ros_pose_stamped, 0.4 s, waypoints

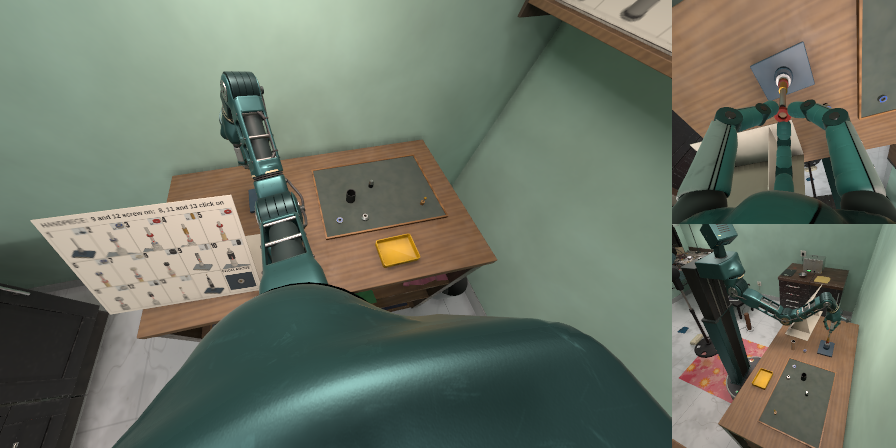R 668 23 1012, 1 0 -100, -86 -51 -1, 15, tips 0 -16 153, 12 7 151, -15 9 153. Base. Camera 98 -25 1493, 48 -19 -86, -36 -93 0
pose: {position: {x: 0.6678, y: 0.0231, z: 1.0119}, orientation: {x: -0.869, y: 0.495, z: -0.003, w: 0.005}}
gripper: {position: 0.0153}
thumb: {thumb_x: 0.0000, thumb_y: -0.0164, thumb_z: 0.1526}
index: {index_x: 0.0122, index_y: 0.0070, index_z: 0.1514}
middle: {middle_x: -0.0150, middle_y: 0.0087, middle_z: 0.1527}
base: {forward: 0.0000, left: 0.0000, turn_left: 0.000}

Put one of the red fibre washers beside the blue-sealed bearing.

pose: {position: {x: 0.6228, y: 0.0025, z: 1.0130}, orientation: {x: -0.856, y: 0.517, z: -0.001, w: 0.000}}
gripper: {position: 0.0007}
thumb: {thumb_x: 0.0000, thumb_y: -0.0077, thumb_z: 0.1489}
index: {index_x: 0.0046, index_y: 0.0028, index_z: 0.1480}
middle: {middle_x: -0.0035, middle_y: 0.0012, middle_z: 0.1467}
base: {forward: 0.0000, left: 0.0001, turn_left: 0.000}
